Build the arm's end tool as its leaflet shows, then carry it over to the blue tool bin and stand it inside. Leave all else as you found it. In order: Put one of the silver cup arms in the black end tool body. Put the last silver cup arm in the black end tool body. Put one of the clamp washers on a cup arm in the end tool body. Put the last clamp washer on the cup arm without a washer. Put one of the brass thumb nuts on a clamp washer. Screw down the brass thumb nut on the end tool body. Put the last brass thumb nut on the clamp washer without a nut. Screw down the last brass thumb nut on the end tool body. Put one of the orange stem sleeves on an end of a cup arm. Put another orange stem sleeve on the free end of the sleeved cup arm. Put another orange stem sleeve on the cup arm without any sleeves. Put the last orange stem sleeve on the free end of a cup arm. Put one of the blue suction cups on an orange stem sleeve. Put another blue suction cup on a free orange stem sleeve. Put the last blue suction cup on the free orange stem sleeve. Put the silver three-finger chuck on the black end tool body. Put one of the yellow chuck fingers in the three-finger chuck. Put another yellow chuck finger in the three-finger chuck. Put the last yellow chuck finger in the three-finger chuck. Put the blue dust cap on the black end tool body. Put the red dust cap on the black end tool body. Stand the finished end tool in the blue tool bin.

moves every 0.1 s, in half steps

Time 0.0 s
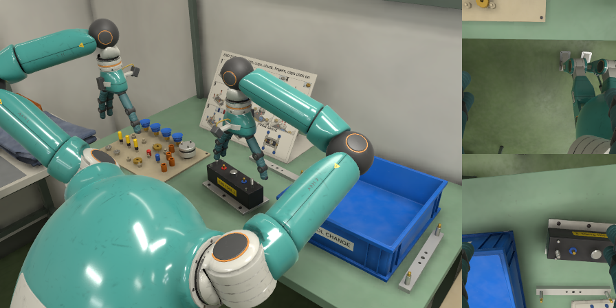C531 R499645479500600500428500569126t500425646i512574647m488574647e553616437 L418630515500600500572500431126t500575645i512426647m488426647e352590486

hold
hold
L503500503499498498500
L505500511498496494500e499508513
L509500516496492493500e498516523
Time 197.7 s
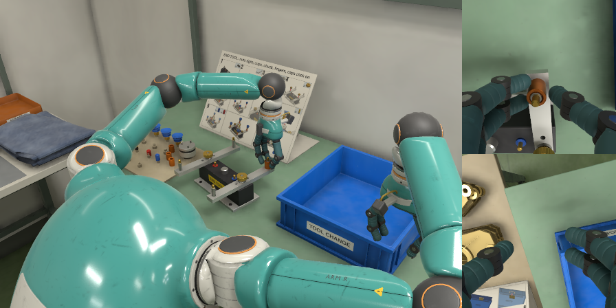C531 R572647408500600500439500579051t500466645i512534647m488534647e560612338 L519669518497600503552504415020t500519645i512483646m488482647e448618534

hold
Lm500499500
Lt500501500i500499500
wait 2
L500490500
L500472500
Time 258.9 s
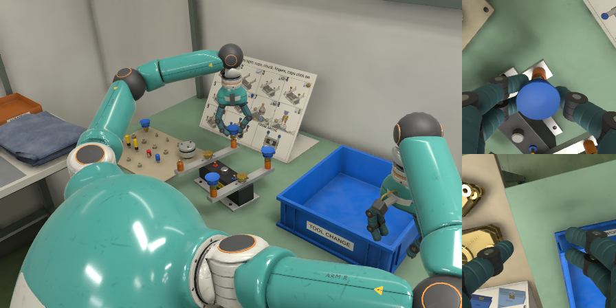C531 R572647408500600500439500579051t500466645i512534647m488534647e560612338 L494660551499600500600501503022t500521645i512482646m488481647e422615541

L500522500
L500520500
L500518500
hold
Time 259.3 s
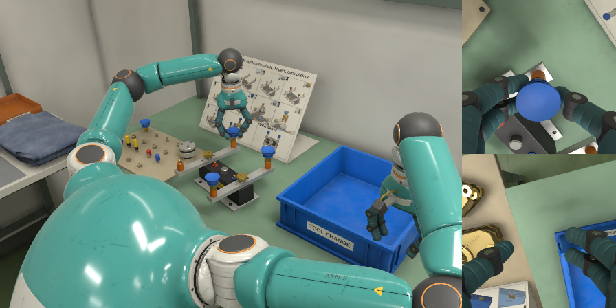C531 R572647408501600500439500579051t500466645i512534647m488534647e560612338 L494663551500600501600500503021t500521644i512483646m488482646e421617542

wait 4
L501500502500500500500
hold
hold
hold
L500500500
hold
hold
hold
Lt500490497i500508498m500508498
Lt500497499i500502499m500502499
Lt500501500i500499500m500499500
Lt500502500i500498500m500498500
Lt500503500i500497500m500497500
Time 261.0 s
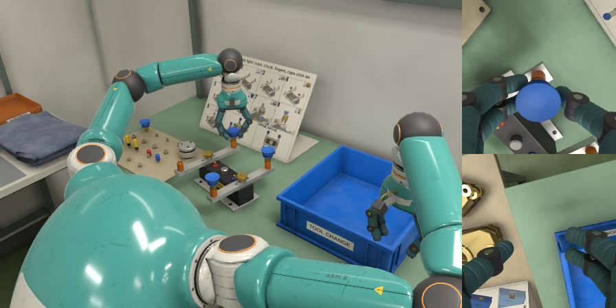C531 R572647408500600500439500579051t500466645i512534647m488534647e560612338 L494663551500600501600500503026t500523645i512480646m488480646e421617542

Lt500504500i500495500m500495500
Lt500509500i500489500m500490500
Lt500507500
Lm500494500
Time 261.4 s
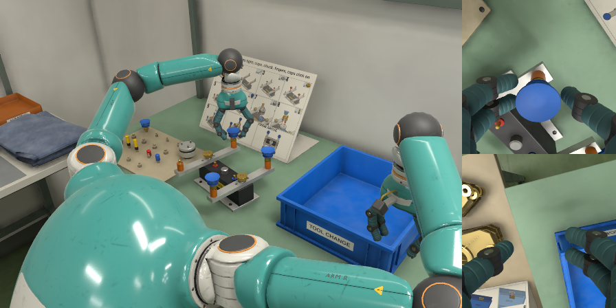C531 R572647408500600500439500579051t500466645i512534647m488534647e560612338 L494663551500600501600500503043t500531645i512471646m488471647e421617542

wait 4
Lt500501501
L500498500
L501486502498500501500
L495470505
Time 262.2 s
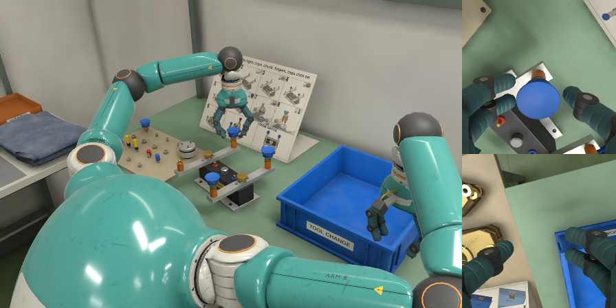C531 R572647408500600500439500579051t500466645i512534647m488534647e560612338 L494661551500600500600500503046t500533646i512469646m488469647e421616541

L483454513500492500500i500500501
L463450524500482500500
L437478544500472500500
L419510559500466500500
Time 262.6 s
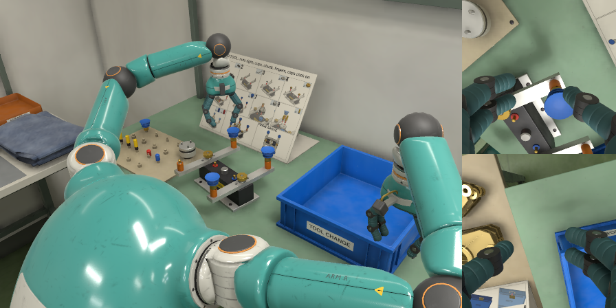C531 R572647408500600500439500579051t500466645i512534647m488534647e560612338 L483654558500600500598500518047t500533646i512469647m488469647e415614541

L412528565500462500500
L412530565500462500500
L416528564501462502500
L419526561501462502500
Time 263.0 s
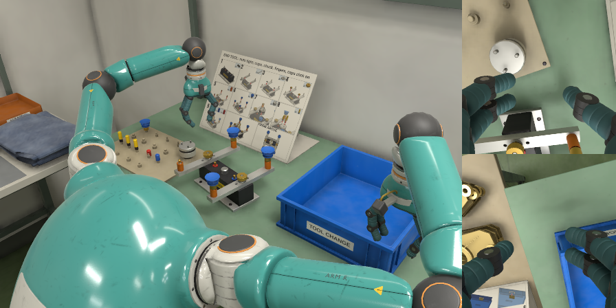C531 R572647408500600500439500579051t500466645i512534647m488534647e560612338 L467660570500600500591500542047t500533646i512469647m488469647e400616541

L419528561500462500500
L415530562500462500500e454502490
L412526567500462500500e462498489
L413522569500462500500
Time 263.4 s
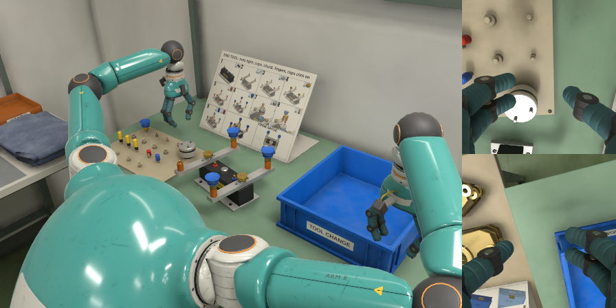C531 R572647408500600500439500579051t500466645i512534647m488534647e560612338 L446666586500600499572501569046t500533646i512469647m488469647e390617539

L414526573500462500500
L418530574500462500500
L420530571500462500500
L421528567501462502500
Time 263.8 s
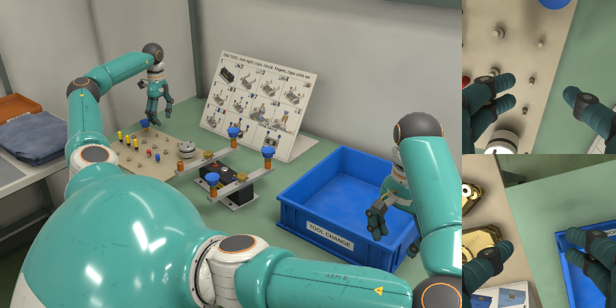C531 R572647408500600500439500579051t500466645i512534647m488534647e560612338 L427672602501600498549501587046t500533646i512469647m488469647e388620539

L423528562502464501500
L429526558502466501500
L440520547502474499500
L459516534500482500500
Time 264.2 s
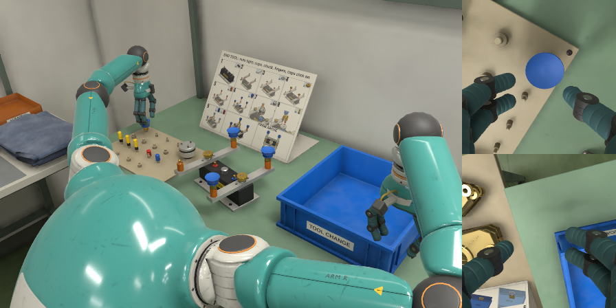C531 R572647408501600500439500579051t500466645i512534647m488534647e560612338 L413677613501600499528501596046t500533646i512469647m488469647e393624541

L475510521501488502500
L486504510
L495500503502498501500
hold
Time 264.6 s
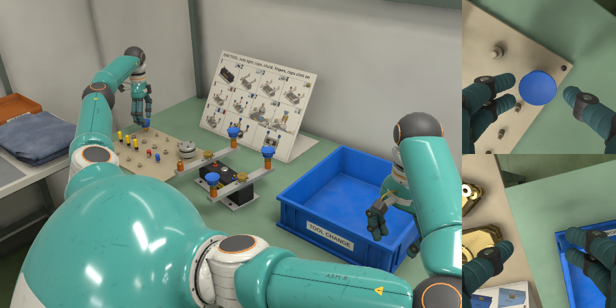C531 R572647408500600500439500579051t500466645i512534647m488534647e560612338 L410678615500600499524500597046t500533646i512469647m488469647e397626542

L500500500500500500500
hold
hold
L499512498
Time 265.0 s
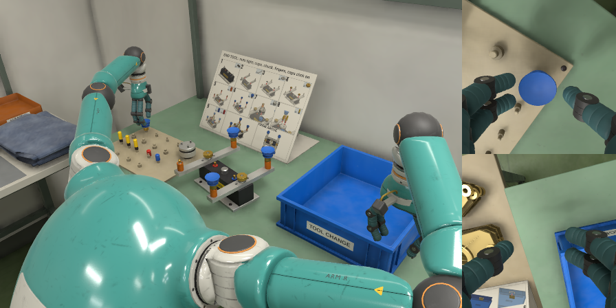C531 R572647408500600500439500579051t500466645i512534647m488534647e560612338 L410679615501600499524501597046t500533646i512469647m488469647e397626542

L499524496502498501500
L499524498
L500516500
L502510499
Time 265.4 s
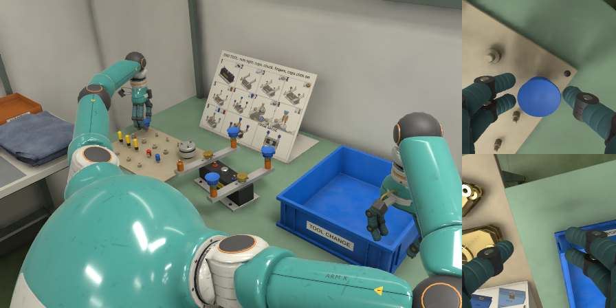C531 R572647408500600500439500579051t500466645i512534647m488534647e560612338 L410683615500600500523500597046t500533646i512469647m488469647e394627542

hold
hold
hold
Lt500494500i500506500m500505500
hold
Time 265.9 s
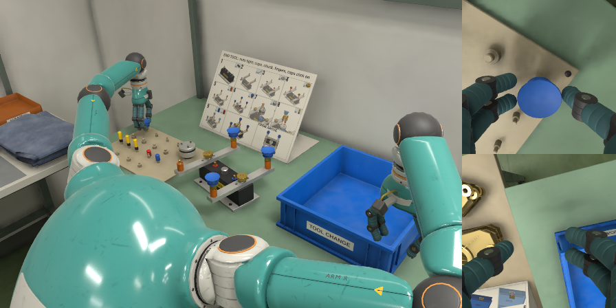C531 R572647408500600500439500579051t500466645i512534647m488534647e560612338 L410683615500600500523500597044t500531646i512470647m488470647e394627542

Lt500494500i500506500m500505500
Lt500494500i500506500m500505500
Lt500494500i500506500m500505500
Lt500494500i500506500m500505500
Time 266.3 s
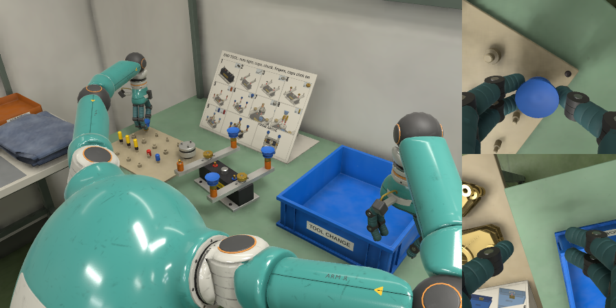C531 R572647408500600500439500579051t500466645i512534647m488534647e560612338 L410683615500600500523500597027t500523646i512479647m488477646e394627542

Lt500494500i500506500m500505500
Lt500499499i500501499m500505500
Lt500497499i500503499m500501500
Lt500491497i500507498m500504499
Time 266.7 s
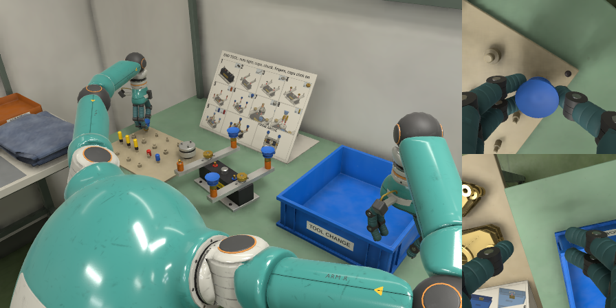C531 R572647408500600500439500579051t500466645i512534647m488534647e560612338 L410683615500600500523500597025t500522646i512480647m488480647e394627542

Lt500485495i500512497m500508497
Lt500482493i500515495m500512496
hold
Lm500512496
L500498500
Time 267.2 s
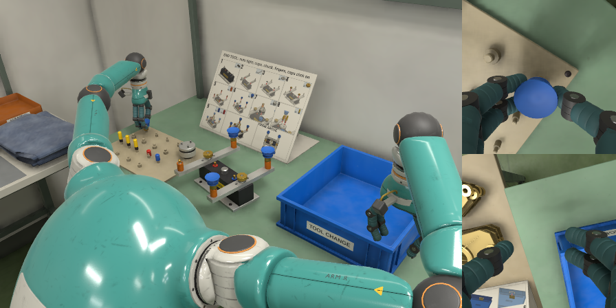C531 R572647408500600500439500579051t500466645i512534647m488534647e560612338 L410683615500600500523500597022t500519645i512480647m488480646e394627542

L500492500
L500482500
L502468499
L508462485500508500500
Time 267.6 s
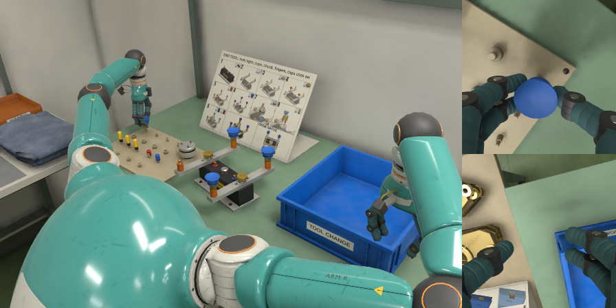C531 R572647408500600500439500579051t500466645i512534647m488534647e560612338 L410681615500600500523500597022t500520645i512480647m488480646e394626542

L520466459500522500500
L527470437498532501500
L534476418498540501500
L541480406498548499500
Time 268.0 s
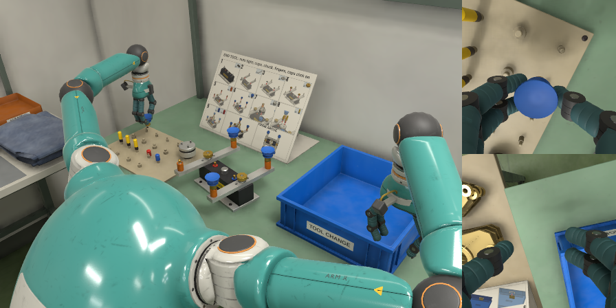C531 R572647408500600500439500579051t500466645i512534647m488534647e560612338 L416673602499600500544500590022t500519645i512480647m488480646e382620536

L545480397498550499500
L548480394498550501500
L546482392498550501500
L546482392498550499500
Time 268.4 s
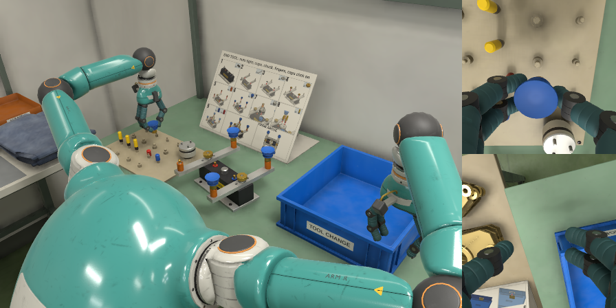C531 R572647408500600500439500579051t500466645i512534647m488534647e560612338 L426669580499600500574501567022t500519645i512480647m488480646e371616530

L548478392496552499500
L550474391496552501500
L551470391498550501500
L552470393498550501500
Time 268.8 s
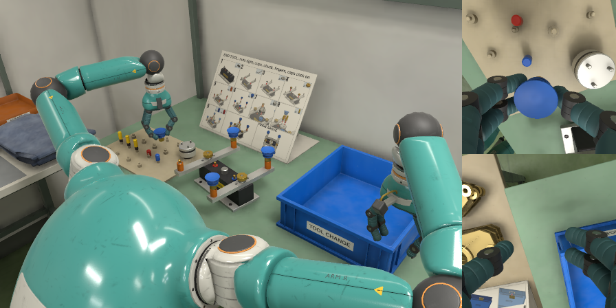C531 R572647408500600500439500579051t500466645i512534647m488534647e560612338 L437663556498600501594501535022t500519645i512481647m488480646e369614528

L553472395498550501500e522490511
L551474395498550501500
L549474398496550501500
L545480407496546501500
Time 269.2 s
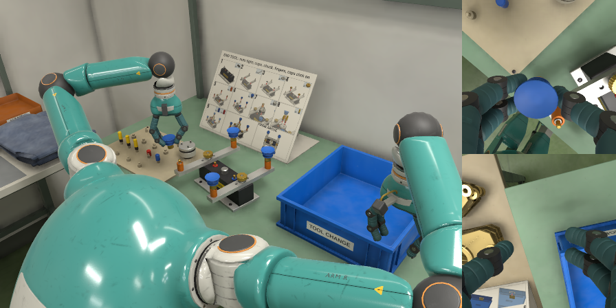C531 R572647408500600500439501579051t500466645i512534647m488534647e560612338 L446658536498600501600502502022t500520645i512481647m488480646e375613531

L536484426498536501500
L525490446498524501500
L514496467498516501500
L506498484
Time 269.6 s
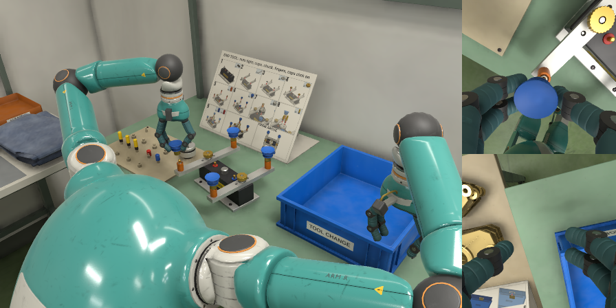C531 R572647408500600500439501579051t500466645i512534647m488534647e560612338 L453655521497600501597503477022t500520645i512481647m488480646e383612535

L502498493498502499500
hold
L500500500500500500500
hold
